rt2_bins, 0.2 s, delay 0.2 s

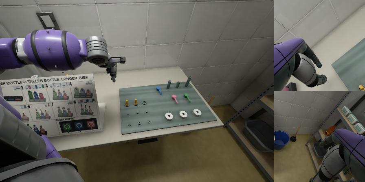R 439 -399 408, 0 0 -100, 100 0 0, 96, tips 15 -12 123, 21 106 124, 4 106 125, -13 107 122. L 418 412 202, 0 0 -100, -79 -62 0, 11, tips 15 -29 124, 15 -65 125, 6 -44 74, -10 -41 66. Base. Head 37 46. Camera 134 49 557, 56 42 -72, 60 -80 0

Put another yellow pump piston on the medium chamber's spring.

0 128 128 128 128 128 128 0 128 128 128 128 128 128 128 128 128 128 128 128 139 100 104 127 127 116 228 128 128 128 128 128 128 128 128 128 128 128 128 128 128 128 128 128
